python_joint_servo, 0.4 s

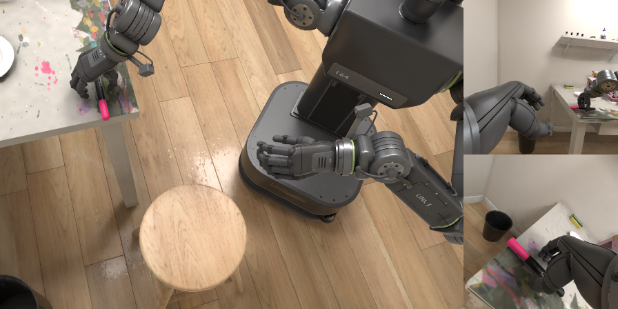R joints 4 109 -7 106 74 -65 64, 458 -524 762, -3 -2 -100, 74 -67 -1, 40, tips 13 17 104, 18 71 104, 3 70 105, -10 66 102, -23 72 92. L joints 75 20 -58 111 60 -47 73, 457 -146 890, -16 -81 -57, -84 41 -35, 32, tips 13 -17 104, 18 -62 105, 3 -62 105, -11 -62 102, -24 -64 92. Torso joints 410. Camera 818 -153 1537, -43 -6 -90, -44 89 15
right.servo_j([0.073, 1.901, -0.115, 1.847, 1.289, -1.139, 1.112])
right.gripper.move(0.040)
right.move_thumb(0.013, 0.017, 0.104)
right.move_index(0.018, 0.071, 0.104)
right.move_middle(0.003, 0.070, 0.105)
right.move_ring(-0.010, 0.066, 0.102)
right.move_little(-0.023, 0.072, 0.092)
left.servo_j([1.310, 0.358, -1.016, 1.945, 1.050, -0.824, 1.270])
left.gripper.move(0.032)
left.move_thumb(0.013, -0.017, 0.104)
left.move_index(0.018, -0.062, 0.105)
left.move_middle(0.003, -0.062, 0.105)
left.move_ring(-0.011, -0.062, 0.102)
left.move_little(-0.024, -0.064, 0.092)
torso.move(0.410)

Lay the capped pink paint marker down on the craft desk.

right.servo_j([0.073, 1.909, -0.102, 1.840, 1.305, -1.147, 1.101])
right.gripper.move(0.038)
right.move_thumb(0.013, 0.010, 0.104)
right.move_index(0.018, 0.067, 0.105)
right.move_middle(0.003, 0.066, 0.105)
right.move_ring(-0.010, 0.067, 0.102)
right.move_little(-0.023, 0.068, 0.091)
left.gripper.move(0.033)
left.move_middle(0.003, -0.063, 0.105)
left.move_ring(-0.011, -0.063, 0.102)
